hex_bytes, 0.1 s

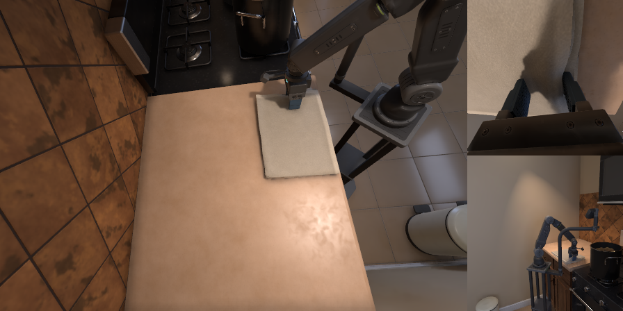R 131 674 482, 1 98 -17, -5 17 98, 54. Camera 704, -11 92 38, 99 12 0

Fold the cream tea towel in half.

800800800800800800D9D
